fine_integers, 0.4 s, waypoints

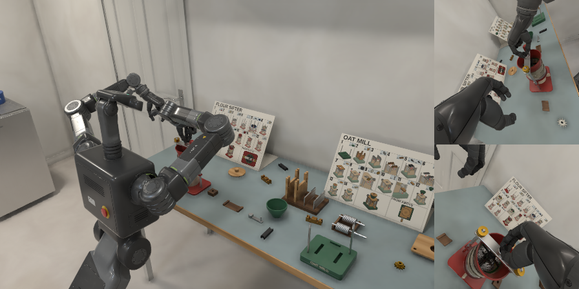R 449 126 254, 5 -1 -100, 96 26 4, 0, tips 14 39 123, 24 56 125, 6 52 123, -10 42 59, -21 41 53. L 456 345 306, 0 0 -100, -56 83 0, 36, tips 15 -21 125, 24 -72 126, 6 -72 125, -10 -40 66, -21 -39 60. Base. Camera -492 -1056 991, 62 64 -46, 70 -71 -6
44867,12624,25448,18829,24608,332,20,1398,3860,12280,2367,5605,12527,644,5156,12328,-1001,4213,5858,-2103,4113,5317,45572,34454,30608,-9215,30002,50,3624,1489,-2077,12460,2381,-7200,12555,631,-7202,12537,-1015,-4000,6572,-2145,-3907,5986,0,0,0

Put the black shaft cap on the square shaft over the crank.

44906,12643,25574,18841,24608,298,680,1306,3482,12284,2346,6004,12519,598,5541,12325,-1086,4296,5648,-2210,4211,5194,45656,34483,30576,-9216,30001,51,3644,1482,-2087,12461,2376,-7139,12562,634,-7207,12533,-1018,-4008,6573,-2093,-3879,5946,-4,8,1
